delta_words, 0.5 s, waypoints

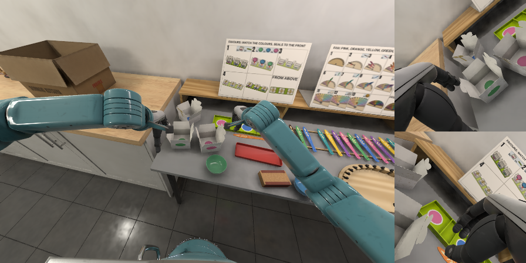R 169 408 421, 1 98 20, 6 -20 98, 23, tips 15 28 124, 21 65 125, 5 66 126. L -128 358 314, 0 100 0, -3 0 -100, 96, tips 15 12 123, 21 -106 124, 4 -106 125. Base. Head 2 47. Camera 1360, 0 73 68, 100 0 0

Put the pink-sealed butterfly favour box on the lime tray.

R left 97 near 68 tipnear 2 ccw 7 close 1t500500500i500500500m500500500 L right 0
